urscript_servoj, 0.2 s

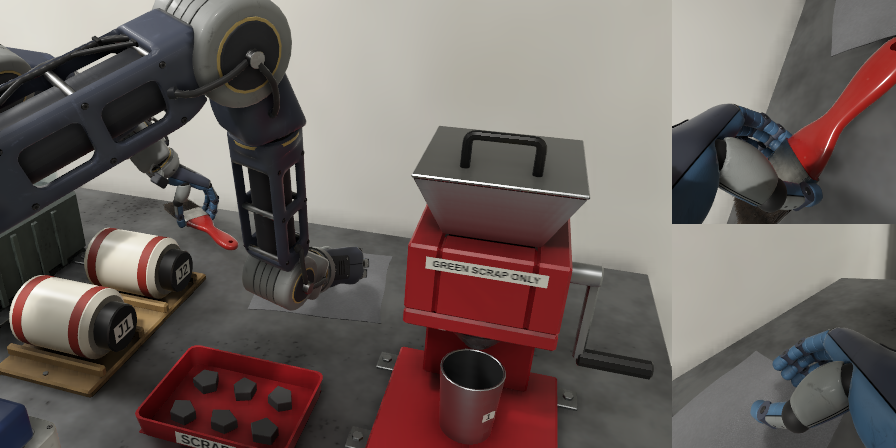R joints 35 62 10 108 -17 -54 69, 783 -338 91, 77 44 -46, 47 -88 -5, 35, tips 12 15 104, 18 63 106, 3 63 105, -10 63 102. L joints -17 76 -22 53 -111 -32 109, 909 -20 54, -1 1 -100, -83 55 1, 45, tips 13 -8 105, 17 -66 105, 3 -66 105, -11 -66 102. Torso joints 665. Camera -31 -596 580, 85 27 -45, 30 -95 1
servoj([0.6150, 1.0906, 0.1746, 1.8848, -0.3007, -0.9462, 1.2013]) # right
rq_move(145) # right
set_thumb([0.012, 0.015, 0.104]) # right
set_index([0.018, 0.063, 0.106]) # right
set_middle([0.003, 0.063, 0.105]) # right
set_ring([-0.010, 0.063, 0.102]) # right
servoj([-0.2971, 1.3210, -0.3804, 0.9311, -1.9327, -0.5604, 1.9076]) # left
rq_move(113) # left
set_thumb([0.013, -0.008, 0.105]) # left
set_index([0.017, -0.066, 0.105]) # left
set_middle([0.003, -0.066, 0.105]) # left
set_ring([-0.011, -0.066, 0.102]) # left
set_torso([0.665])

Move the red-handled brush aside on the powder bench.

servoj([0.6100, 1.0891, 0.1587, 1.8400, -0.4428, -0.8658, 1.1889]) # right
rq_move(144) # right
set_thumb([0.013, 0.015, 0.104]) # right
set_index([0.017, 0.063, 0.105]) # right
servoj([-0.2758, 1.3555, -0.3898, 0.9094, -1.9154, -0.5398, 1.9267]) # left
rq_move(160) # left
set_thumb([0.013, -0.039, 0.098]) # left
set_index([0.017, -0.048, 0.101]) # left
set_middle([0.003, -0.055, 0.102]) # left
set_ring([-0.010, -0.062, 0.101]) # left
